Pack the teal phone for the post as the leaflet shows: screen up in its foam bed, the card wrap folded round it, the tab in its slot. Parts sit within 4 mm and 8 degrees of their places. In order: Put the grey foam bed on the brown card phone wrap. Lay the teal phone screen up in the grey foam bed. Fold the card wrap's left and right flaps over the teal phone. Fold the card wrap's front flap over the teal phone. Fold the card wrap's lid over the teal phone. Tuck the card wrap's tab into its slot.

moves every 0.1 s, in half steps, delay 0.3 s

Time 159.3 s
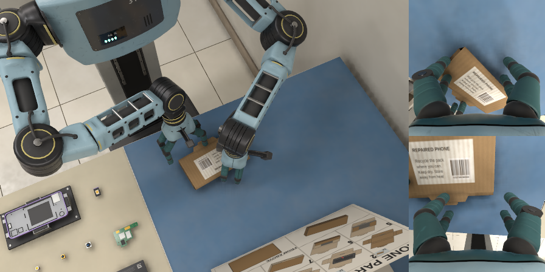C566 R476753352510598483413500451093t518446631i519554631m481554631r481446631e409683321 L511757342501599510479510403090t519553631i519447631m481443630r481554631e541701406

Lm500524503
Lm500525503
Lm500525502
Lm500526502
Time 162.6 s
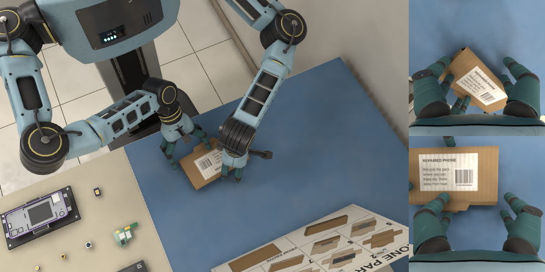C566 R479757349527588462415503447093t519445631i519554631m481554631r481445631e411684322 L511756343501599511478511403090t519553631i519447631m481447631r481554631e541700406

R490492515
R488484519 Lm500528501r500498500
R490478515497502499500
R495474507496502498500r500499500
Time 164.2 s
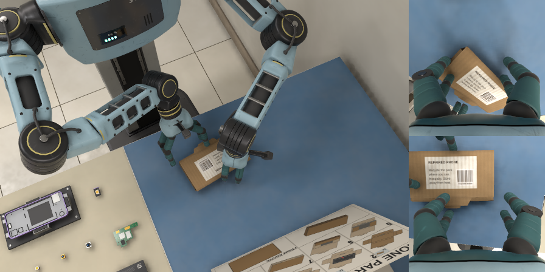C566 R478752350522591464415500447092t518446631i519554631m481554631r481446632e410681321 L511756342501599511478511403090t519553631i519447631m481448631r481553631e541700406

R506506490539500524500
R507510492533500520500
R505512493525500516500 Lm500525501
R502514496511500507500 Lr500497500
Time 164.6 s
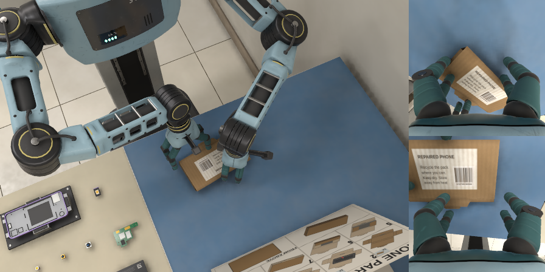C566 R479753348508599488416500446092t518446631i519554631m481554631r481446632e408681321 L511756342501599511478511403090t519553631i519447631m481448632r481554631e541700406

R500514500499500498500
R499514503485500490500 Lm500524501
R497516502479500487500t501499500
R498518504472500484500
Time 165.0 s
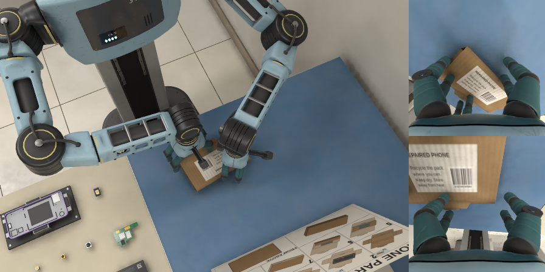C566 R480754347498600504416500446092t518446631i519554631m481554631r481446632e410684321 L511756342501599511478511403090t519553631i519447631m481448632r481554631e541700406

R498520504470500485500 Lm500523501
R498520504468502484500r500501500
R498520504466502485500t500499500 Lm500522501r500496500
R498520501466502485500
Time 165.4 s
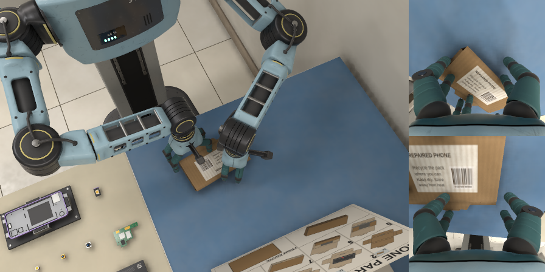C566 R479755347507600494416502446092t518446631i519554631m481554631r481445631e408683321 L511756343502599511478511403090t519553631i519447631m481449632r481554631e541700406

R500518500467500487500 Lm500521501
R502514499471500489500r500502500 Lr500496501
R503512498474502492500
R506506494478502494500r500502500
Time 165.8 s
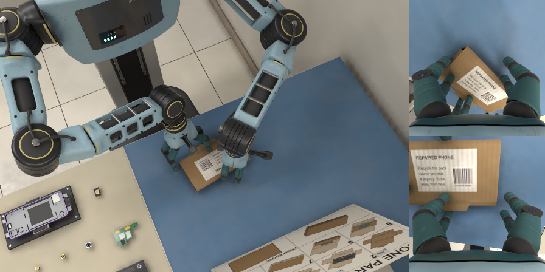C566 R479757348519595476416504446093t519445631i519554631m481554631r481444631e408683321 L511756343502599511478511403090t519553631i519447631m481449631r481554631e541700406

R507502492481502495500r500502500 Lm500520502
R506500490485502497500t500500501
R503498494489502497500e516492504 Lr500495501
R496496505t500501501r500502501
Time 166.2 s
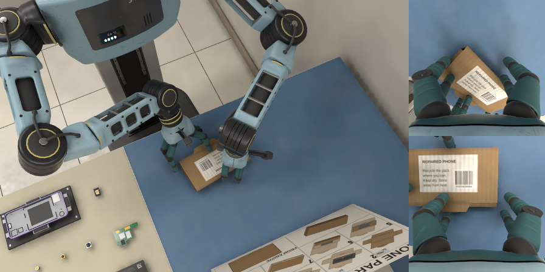C566 R479757348527589463416503446094t519445631i519554631m481554631r481445631e410684321 L511756342502599511478511403090t519553631i519447631m481448631r481554631e541700406

R490492515498502501500r500502501 Lm500519502
R488486519498502501500
R489480518497502499500t500501499
R494478510496502498500
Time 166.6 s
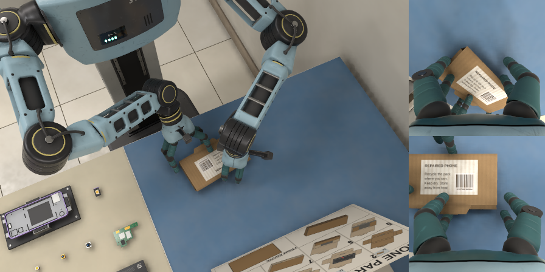C566 R480757347529585457416501446094t519445631i519554631m481554631r481445630e412683322 L511756342501599511478511403090t519553631i519447631m481448631r481553631e541700406

R498478504496500498500r500499500 Lm500519502
R500484500
R500490500 Lr500497501
Rr500499500
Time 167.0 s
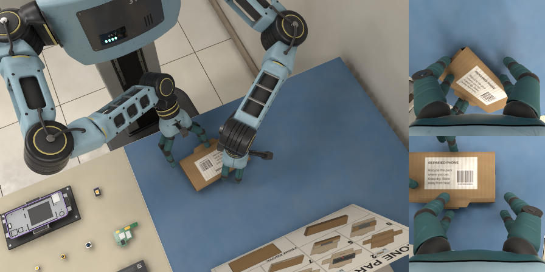C566 R478754350529585455416501446092t519446631i519554631m481554631r481447631e413682322 L511756342501599511478511403090t519553631i519447631m481448631r481553631e541700406

Lr500497500
Lm500518502
hold
hold
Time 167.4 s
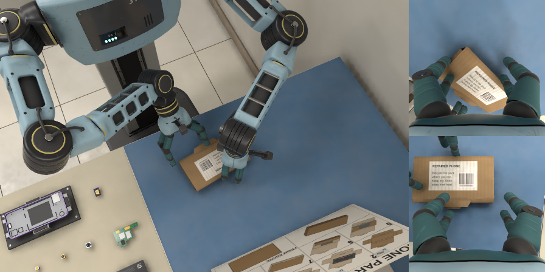C566 R478752350530584455416501446092t519446631i519554631m481554631r481446631e413681322 L511756342501599511478511403090t519553631i519447631m481448631r481553631e541700406

R503498494498502501500 L504512502495498499500t500498500i500503500m500509501r500495501
R505498488 L506510506498494497500t500494500i500509501m500511501r500490501
R505502488 L502508511501494497500t500491501i500515501m500516501r500484501
R503508494 L497506515502496496500t500502500i500498500m500500501r500501500
R502512499497500499500 L493504516
R499514503496500498500 L492504514501500497500t500506499i500490499m500498500r500503500
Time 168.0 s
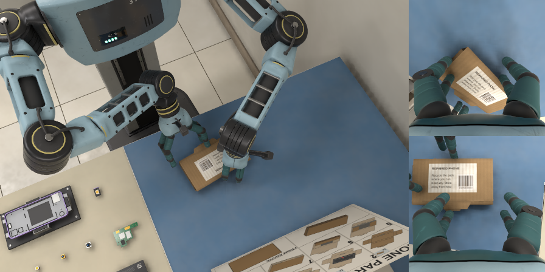C566 R478752348529584454415500447092t519446631i519554631m481554631r481446631e413681322 L512757343502599512480512403081t519549631i519452632m481448631r481551631e541700406

R500516500494500497500 L494504510i500495499m500497500
R502518499 L497504506500502500500i500498499
R501518497495502499500r500499500 L499504505500502500500
R502518496494502497500 Lm500497500r500498500
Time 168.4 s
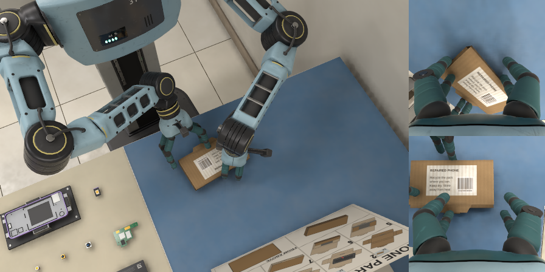C566 R479753348530583453415500447092t519446631i519554631m481554631r481446631e413681322 L511756345503599514482515403088t519552631i519448632m481449631r481554631e541700406

R504516495492502498500 L499504503502502499500
R507516492489502497500 L499504503r500497500
R508514491488502500500
R507508489490502499500 Lr500496501
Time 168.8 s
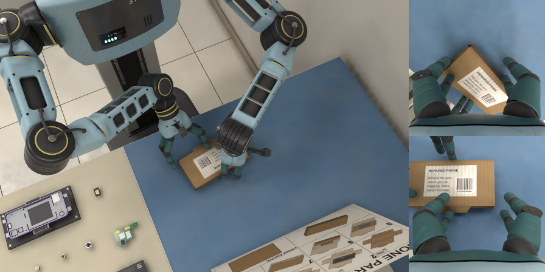C566 R478755348533581451416502446092t519446631i519554631m481554631r481446631e413683322 L511756345503599515482515403089t519553631i519447631m481448631r481555631e541700406

R505502493 L499502503500500500500
R503498494 Lr500495501
R503496494r500501501 Lr500494501
Lm500500499
